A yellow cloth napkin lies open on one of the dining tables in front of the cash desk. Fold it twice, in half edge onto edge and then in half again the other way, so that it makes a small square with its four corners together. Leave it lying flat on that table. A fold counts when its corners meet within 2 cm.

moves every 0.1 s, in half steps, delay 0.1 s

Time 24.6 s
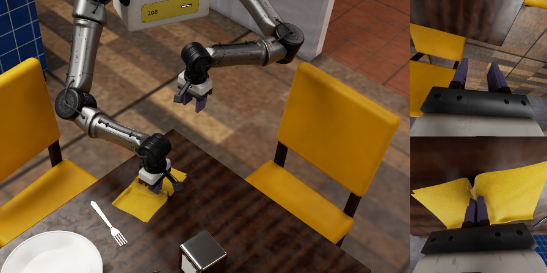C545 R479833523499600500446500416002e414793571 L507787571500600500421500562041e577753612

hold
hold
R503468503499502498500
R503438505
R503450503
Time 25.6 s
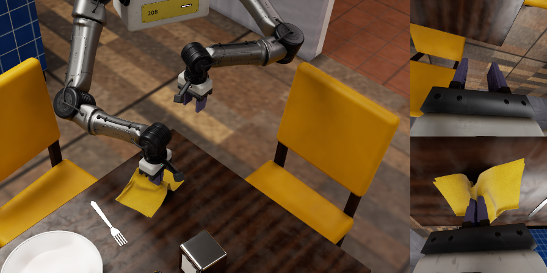C545 R480824524500600500445500416002e414792570 L507787571500600500421500562041e577753612

R514426521e483454467
R520416530e484444463
R522428535502498499500e491448467
R525442539e497456474
R524460537e501466479
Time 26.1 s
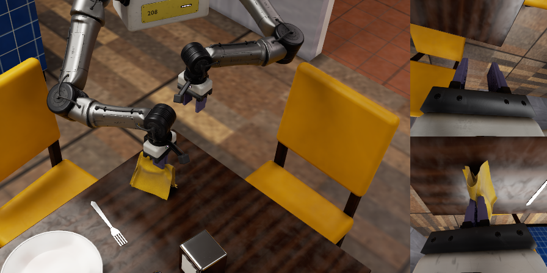C545 R484807530500600500446500416002e412779562 L507787571500600500421500562041e577753612

R514480521e498476486
R500498500e492482492
R486518479e482482495
R476534463e479488499
R469544453
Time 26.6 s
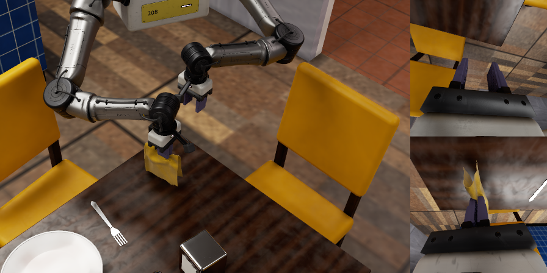C545 R485806531500600500446500416002e409774559 L507787571500600500421500562041e577753612

R465550447
R463556446
R463560446
R465560447
R468560451
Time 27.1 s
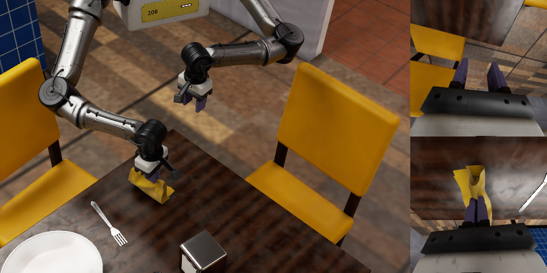C545 R476820517500600501446501416002e407776561 L507787571500600500421500562041e577753612

R471554454
R474546459e512516505
R478534466e511512503
R485526475
R489516482
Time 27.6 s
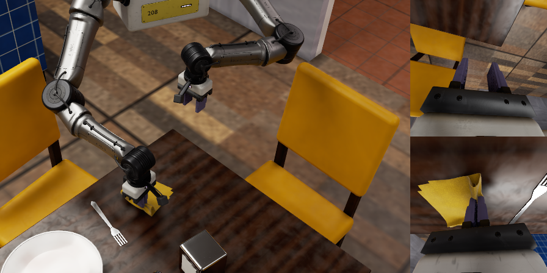C545 R469832506500600501446501416002e409778562 L507787571500600500421500562041e577753612

R493508489
R497502495
hold
hold
R499498498500506500500
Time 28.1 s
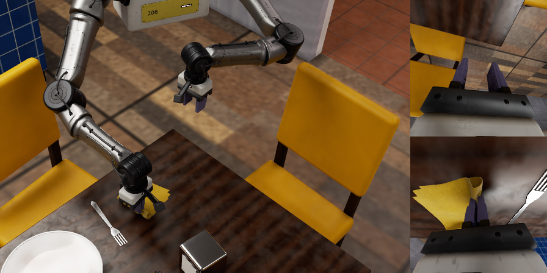C545 R467834504500600500446500416002e410778562 L507787571500600500421500562041e577753612

R497496495500510500500
R496496493500512500500
R496498493500512500500
R497502495500510500500
R497504495500510500500
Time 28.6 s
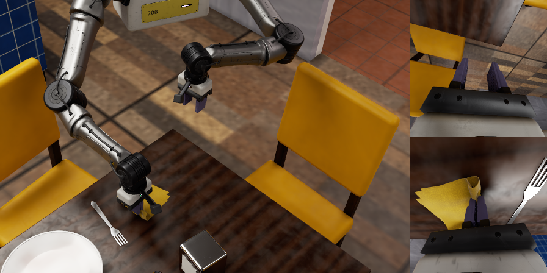C545 R466834503500600500438500422002e410778561 L507787571500600500421500562041e577753612

hold
hold
hold
R503476505
R508448512
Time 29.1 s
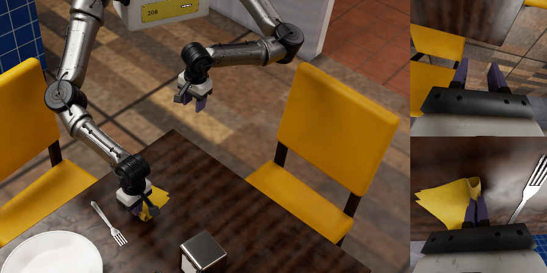C545 R466832503500600500436500423002e410778561 L507787571500600500421500562041e577753612

R515428525507500494500
R525422539519500485500
R538420558529502476500
R551422575534502472500
R564432592539504467500
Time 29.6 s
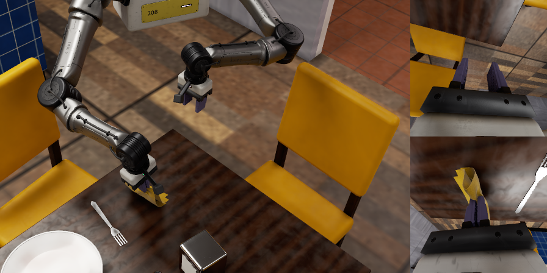C545 R474812515515597517437523426002e406776561 L507787571500600500421500562041e577753612

R573442600544508463500e502524514
R569456595545510461500
R561468581543512459500
R548482562539512460500
R534494543536510463500
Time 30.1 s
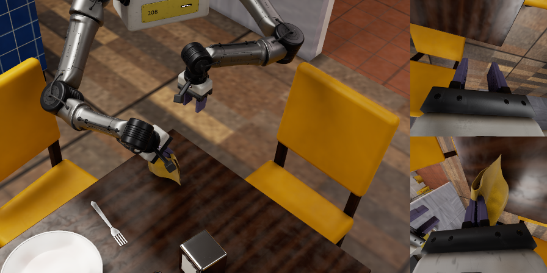C545 R491801537548574546447567448002e407785566 L507787571500600500421500562041e577753612

R510512516531506469500
R490526492524502473500
R470538473518500481500
R459548463511500489500
R453550457507502494500
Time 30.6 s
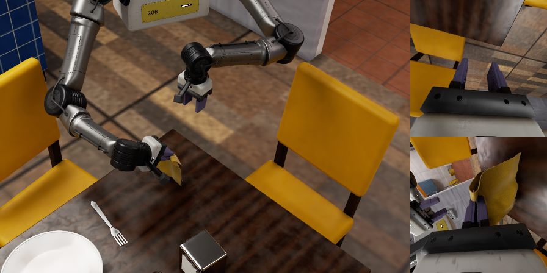C545 R487808535563551558462586465002e407791571 L507787571500600500421500562041e577753612

R453552457
R453552457500500500500
R456550460
R458544462
R462538467
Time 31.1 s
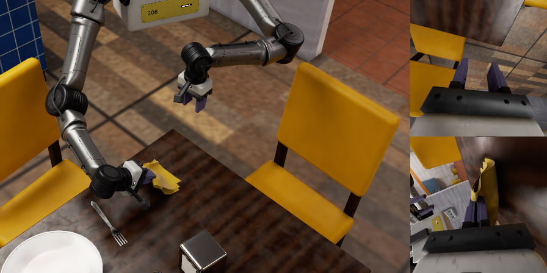C545 R475822523564550559463587467002e409789569 L507787571500600500421500562041e577753612

R469528471
R475522476
R483512482
R489506489
R495502495
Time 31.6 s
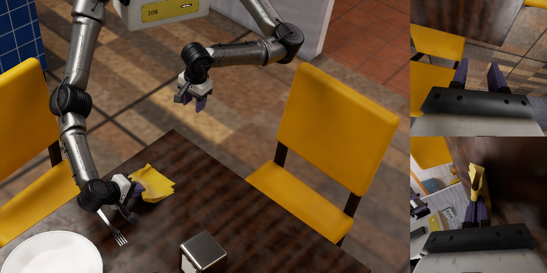C545 R469827518564550558463587466002e413786566 L507787571500600500421500562041e577753612

hold
R500500500
hold
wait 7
L494506485
L485512469500500500495
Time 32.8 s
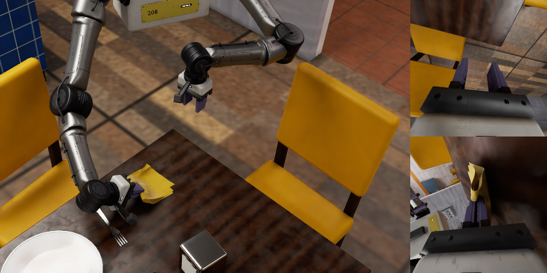C545 R468827517564550558463587466002e413786566 L507787571500600500421500562041e576753611

L479522452
L474530443500500500492
L473544439
L471556438498500501496
L471572438
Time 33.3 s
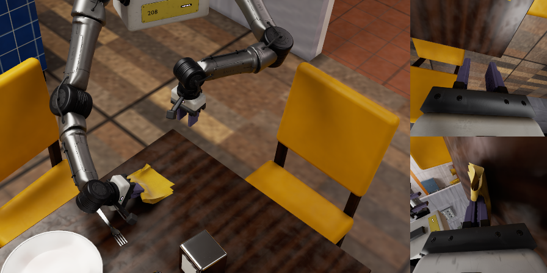C545 R468827517564550558463587466002e413786566 L501796557500600501421499562029e563756606

L471586438498500501497
L473600437
L473606439
L479592452
L485566467
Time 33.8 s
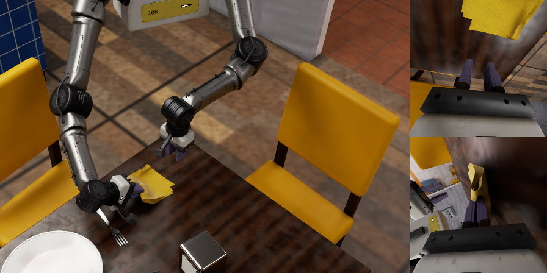C545 R468827517564550558463587466002e413786566 L494820540500600501421499562026e542765604

L493534483
L498510494498500499497
hold
L500500500
L500500500501500502497
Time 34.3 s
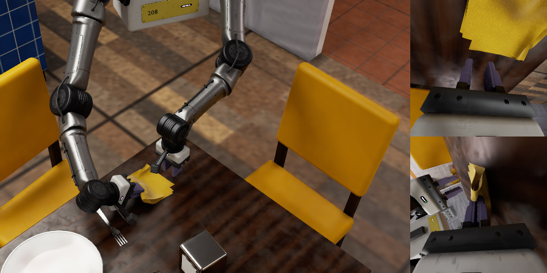C545 R469827517564550558463587466002e413786566 L492827537501600500421501562026e537766604

hold
hold
hold
hold
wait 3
L501502502499480498540
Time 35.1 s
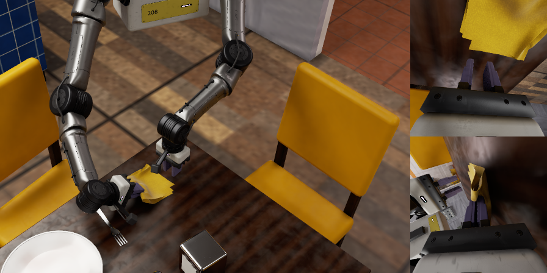C545 R468827517564550558463587466002e413786566 L492827537500600500421500562023e537766604

L503502503499458498540e506500500
L506504507500438500540
L509504510500424500540
L509504512502418499540
L508504512501416498540
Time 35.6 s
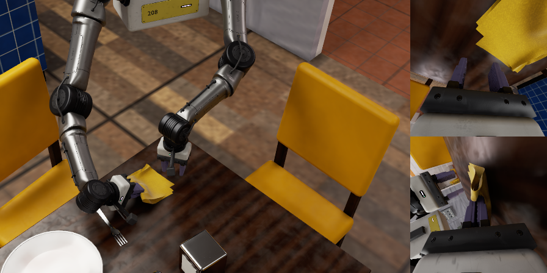C545 R468827517564550558463587466002e413786566 L494827539501600500400501509054e540768605

L507504511499416498536e512510505
L509504510499414498500e517508508
L509504510500414500500
L509504510500418500500
L506504509500436500500
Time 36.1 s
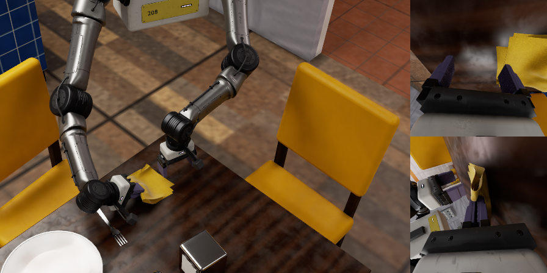C545 R468827517564550558463587466002e413786566 L496828542501600501423502436090e543772607

L504506507500456500500
L501514504500476500500
L501524502
L500528500
L500524500
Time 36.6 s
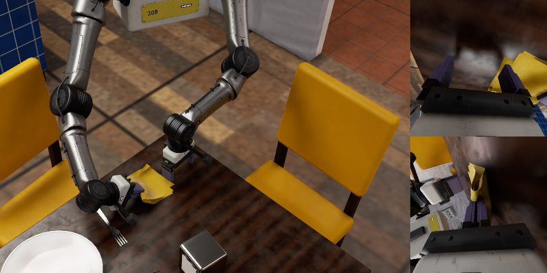C545 R468827517564550558463587466002e413786566 L497833543501600502438502421090e543775609

L500516500
R500500500 L500510500
L500506500
hold
hold
hold
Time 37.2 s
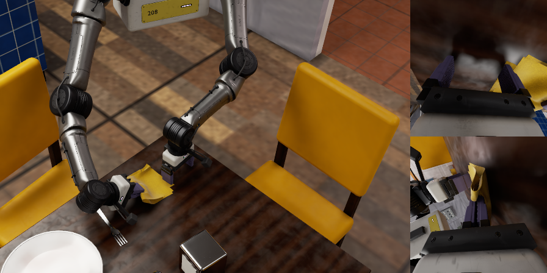C545 R468827517564550558463587466002e413786566 L497835543501600501438501421090e542776609

hold
L503504495501502498500
L508504490501504498500
L509504487502506499500
L511504487502508499500
L510504485501510498500
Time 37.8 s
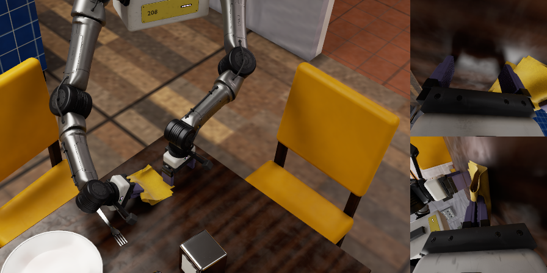C545 R468827517564550558463587466002e413786566 L498835540500600501435501424090e540775608

L508504485501510498500
L507504486501508498500
L503504487502508499500
L499504490502508499500
L500504492501506498500
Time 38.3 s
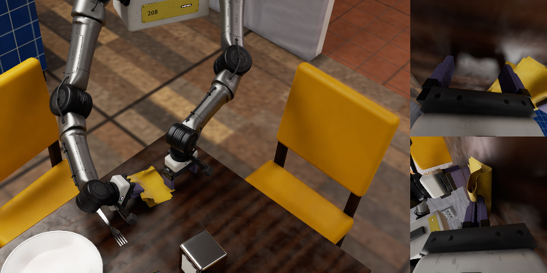C545 R468827517564550558463587466002e413786566 L499835537501600501428501430090e536772607

L499504496501504498500
hold
hold
R500500500500500500512
R498500501500498500520
R498500501
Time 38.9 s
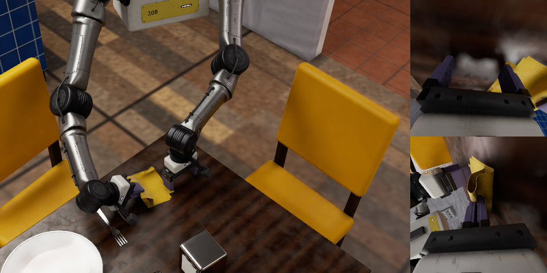C545 R468827517564550559463586466002e413786566 L499835536501600501427502431090e535772606

R495500497
R490498492498500501500
R484496488497500503500
R479490483493500506500
R475484478492500510500 L501502502
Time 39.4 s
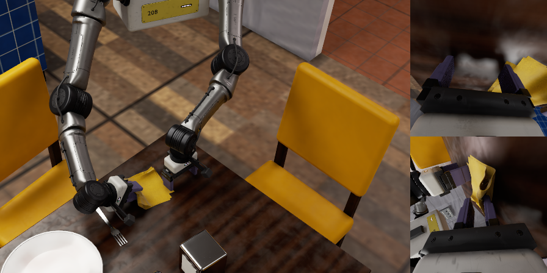C545 R465826515562553558461585464022e412784564 L499835536501600501427502431090e535772606

R473478476488500516500 L501494502
R475472478482500519500 L501482504502500499496
R480462480476500525500 L504462515500504500500e543490499
R486458485471500531505 L510442528500508500491e571488502
R503470495474496526500 L520420544500510500500
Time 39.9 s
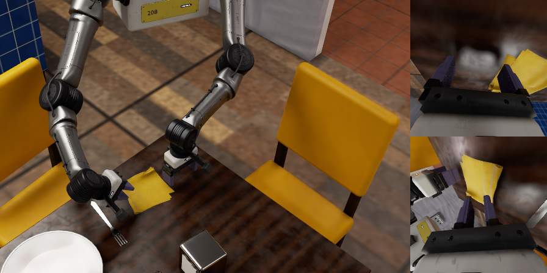C545 R459817509549574546446567449022e404779563 L500828539501600501425502433081e543770606

R522486506479490516510 L521404556500512500494
R539494512478484516500 L525400562500514500500
R547496514472480520506 L523406562502516501494
R549498514470478520500e516490490 L521414563502516501500e566472513
R552500515470476520506 L521422563500514500494e561468512
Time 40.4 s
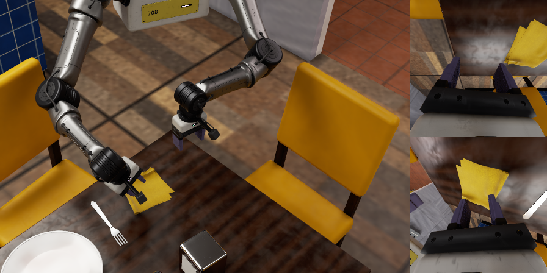C545 R469815512529590531445543428038e405777562 L505803555501600500417501444069e564765610

R551506513468476521500 L523430562500514500500e563452510
R552512515469478523505 L523440560502514501497e558446509
R549518514469478523500 L519454549502512501500e544458509
R549520512470478520500 L511468534502508499500
R538518508478482516500 L505484517
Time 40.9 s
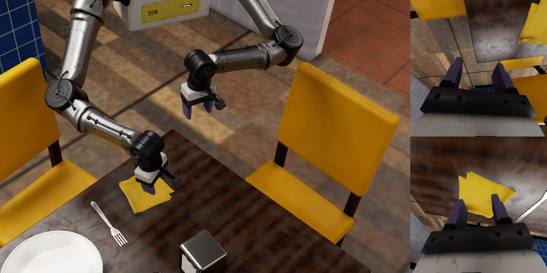C545 R483818516505600507457509410049e414777560 L510789568501600500412501453060e577755612

R527512507484488510500
R513506503491494506500
R504502501497498503503
R498500501500500500500
R498500501
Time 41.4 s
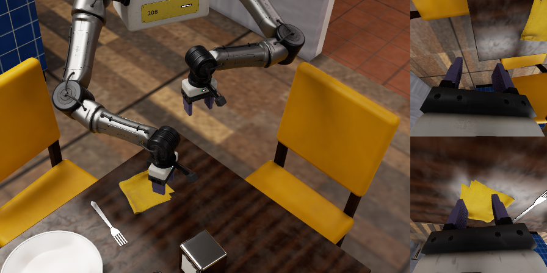C545 R486820517500600500462500407049e417777560 L510788569501600501412501453060e578755613

hold
hold
hold
R515520502499504496493
R531540506496506493486
R539550508495506491500
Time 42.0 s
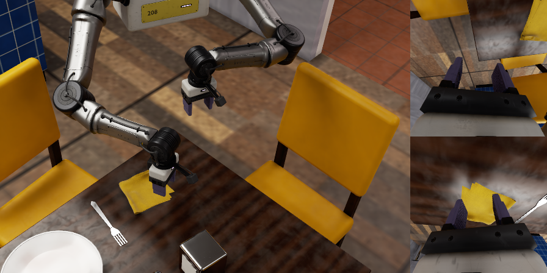C545 R489824517502600499460500408052e419779561 L510788569501600501412501453060e578755613

R537546507497506490500
R521540502498504494500 L500500500
R506530500
R498516501
hold
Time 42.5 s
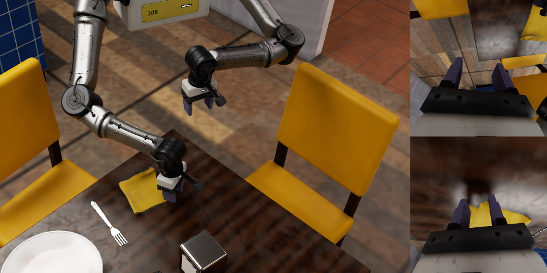C545 R494833518506600497458500409038e422783563 L510788569501600501412501453060e578755613

hold
hold
R492502500
R484504502
R486506502
R494508502
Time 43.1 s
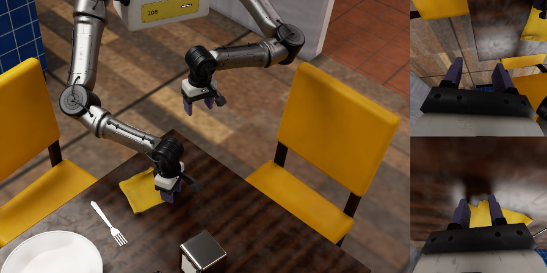C545 R492834518506600497458500409038e420784563 L510788569501600501412501453060e578755613

R502508499
R502508499
hold
R498506501500500500493
hold
R500506500500500500493
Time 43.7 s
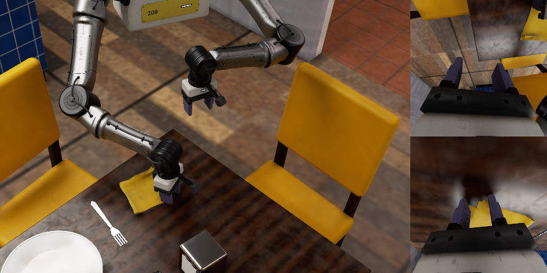C545 R492835518507600497458500409038e420784564 L510788569501600501412501453060e578755613

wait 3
R499506502500500500495
hold
R499504502500500500490
R499506502
R501506502500500500490
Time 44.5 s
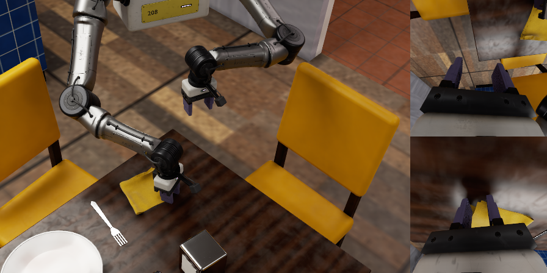C545 R492835518506600497458500409024e420784564 L510788569501600501412501453060e578755613

R501506502500500500492
R499504502500500500490
R499506502
hold
hold
R498504501
hold
R498504501500500500503
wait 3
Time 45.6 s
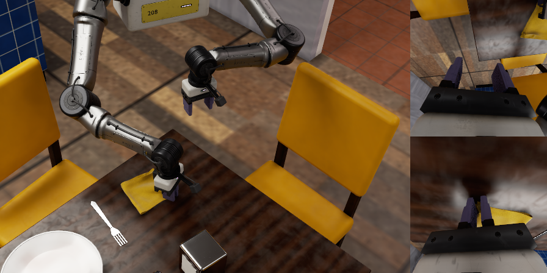C545 R492835518507600497458500409012e420784564 L510788569501600501412501453060e578755613

hold
R499504502500500500497
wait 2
R498502501500500500509
R499498502
R499492502
R500484500500500500490
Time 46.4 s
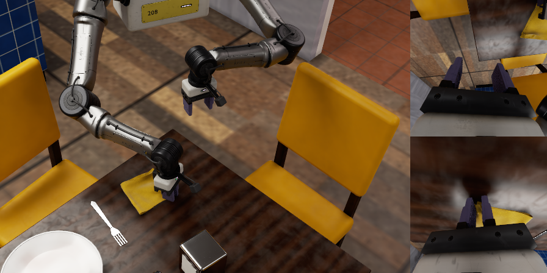C545 R492835518507600497458500409014e420784564 L510788569501600501412501453060e578755613

R501476498
R501472498
R500472500
R498474501500500500507
R500484500
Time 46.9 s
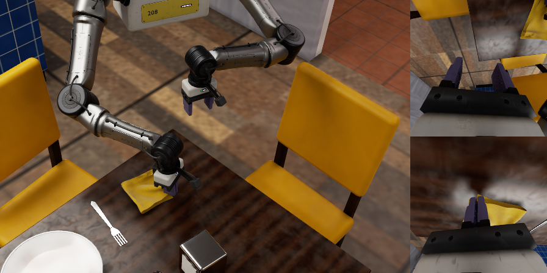C545 R492828518507600497458500409002e419782562 L510788569501600501412501453060e578755613

R500494500
hold
hold
hold
hold
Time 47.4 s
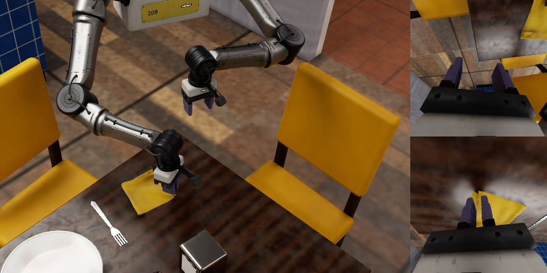C545 R492827518507600497458500409014e419782562 L510788569501600501412501453060e578755613

hold
R502506501501492502506
R505512503501484502511
R507514502500480500500
R505512503500480500513
R505514505500480500500
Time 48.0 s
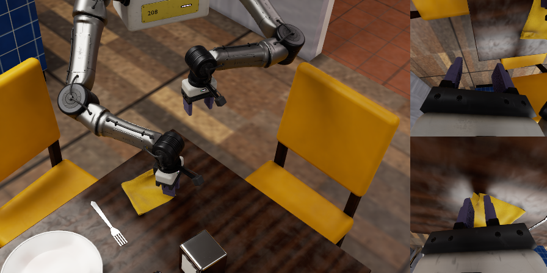C545 R493829519506600498468500405029e420782562 L510788569501600501412501453060e578755613

R505514503500482500500
R505508503
R502502501500496500500
hold
hold
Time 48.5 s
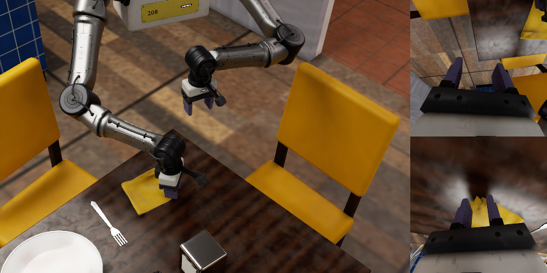C545 R494831519506600498479500402031e421782562 L510788569501600501412501453060e578755613

R499508498
R501516496
R501516498
R500512500
R498510501
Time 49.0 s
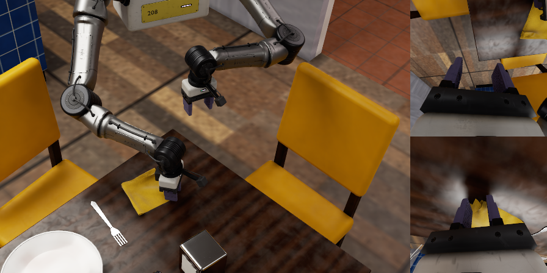C545 R494834519506600498479500402031e422783563 L510788569501600501412501453060e578755613

R500510500
R500506500
hold
R501504502499500498494
hold
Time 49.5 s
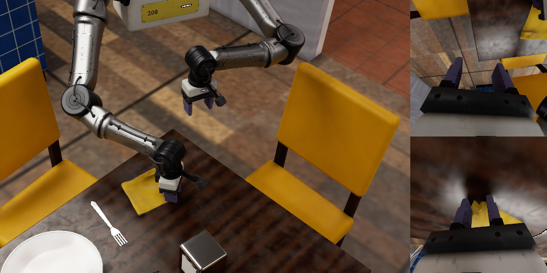C545 R494835519507600498478500402031e422783563 L510788569501600501412501453060e578755613

R500506500500500500494
hold
hold
R499506502
R499506502500500500495
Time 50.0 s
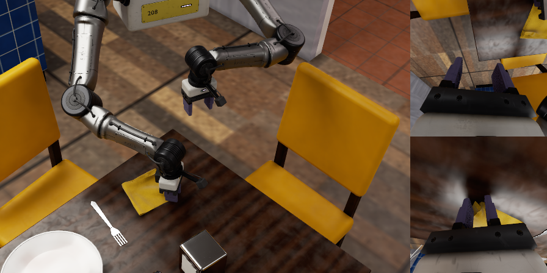C545 R494835519507600499478500402025e422783563 L510788569501600501412501453060e578755613

R499504502
R499504502500500500496
hold
R498504501499500498494
hold
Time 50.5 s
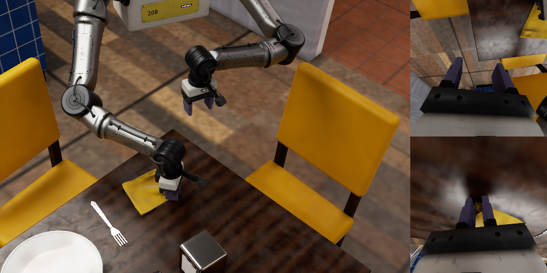C545 R494835519507600498478500402011e422783563 L510788569501600501412501453060e578755613

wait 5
R498500501
R498496501
R500490500
R500484500
R500478500
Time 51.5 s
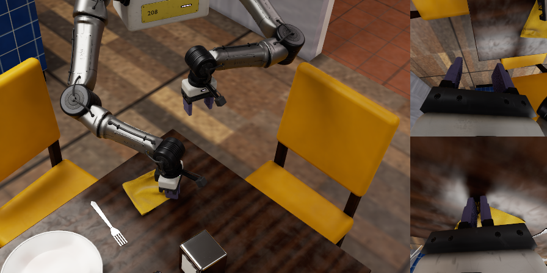C545 R494833519507600498479500402011e421783563 L510788569501600501412501453060e578755613

R500472500
R500470500
R500474500
R500484500
hold
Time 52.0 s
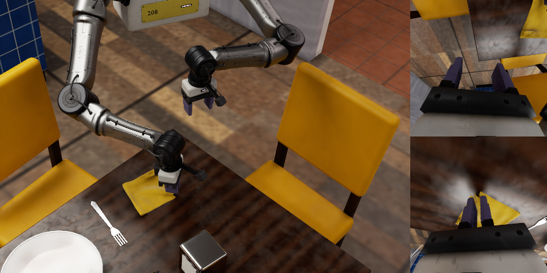C545 R494826519507600498478500402011e420781561 L510788569501600501412501453060e578755613

hold
hold
R502502501501522502503
R505504503502546501506e507504502
R505504505502570501500
R505502505502584501504
